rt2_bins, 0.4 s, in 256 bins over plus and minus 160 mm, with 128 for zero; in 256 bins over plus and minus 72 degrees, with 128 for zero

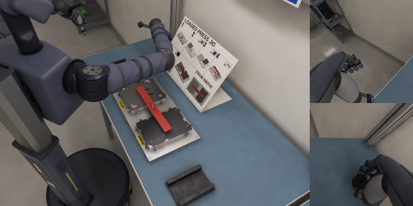R 733 -168 51, 0 0 -100, 100 4 0, 29, tips 16 26 124, 22 70 126, 3 70 125, -13 63 122, -27 65 109. L 533 214 177, 14 -22 -97, -83 -55 1, 68, tips 15 -5 125, 21 -87 125, 4 -88 125, -12 -89 122, -27 -89 109. Base. Camera -365 -689 897, 59 31 -75, 45 -89 -1

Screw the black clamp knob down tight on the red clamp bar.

0 103 122 168 128 128 148 218 128 127 129 128 128 128 128 128 128 128 128 128 128 128 128 128 128 128 128 128 128 76 128 128 128 128 128 128 128 128 128 128 128 128 128 128 128 128 128 128
